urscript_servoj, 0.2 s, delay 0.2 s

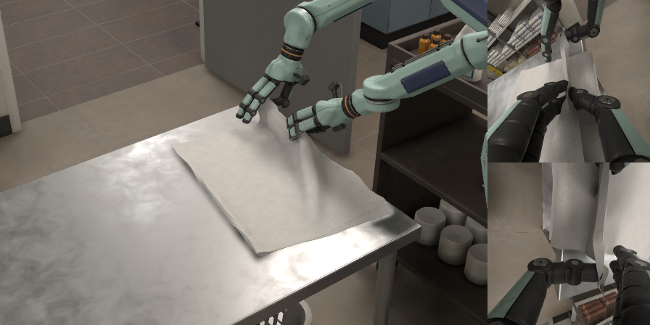R joints 36 54 21 70 -33 50 -75, 737 -439 13, 28 26 -92, 64 67 38, 37, tips 0 32 132, 15 91 178, -15 91 178. L joints -79 90 -50 83 -34 -5 145, 648 -324 46, 74 -26 -62, -62 -62 -48, 0, tips 0 6 177, 15 -8 180, -15 -5 179. Torso joints 585. Camera 483 1478 1191, 14 -81 -57, -99 -17 0
servoj([0.6363, 0.9438, 0.3671, 1.2150, -0.5786, 0.8712, -1.3146]) # right
rq_move(194) # right
set_thumb([0.000, 0.032, 0.132]) # right
set_index([0.015, 0.091, 0.178]) # right
set_middle([-0.015, 0.091, 0.178]) # right
servoj([-1.3804, 1.5791, -0.8738, 1.4549, -0.5898, -0.0919, 2.5228]) # left
rq_move(255) # left
set_thumb([0.000, 0.006, 0.177]) # left
set_index([0.015, -0.008, 0.180]) # left
set_middle([-0.015, -0.005, 0.179]) # left
set_torso([0.585])

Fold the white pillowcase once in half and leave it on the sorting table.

servoj([0.6350, 0.9679, 0.3684, 1.1356, -0.5776, 0.9516, -1.3456]) # right
rq_move(195) # right
set_thumb([0.000, 0.033, 0.128]) # right
set_index([0.015, 0.090, 0.178]) # right
set_middle([-0.015, 0.090, 0.178]) # right
servoj([-1.3923, 1.5799, -0.8774, 1.4804, -0.5826, -0.1032, 2.5273]) # left
set_thumb([0.000, -0.019, 0.163]) # left
set_index([0.015, 0.014, 0.168]) # left
set_middle([-0.015, 0.015, 0.169]) # left
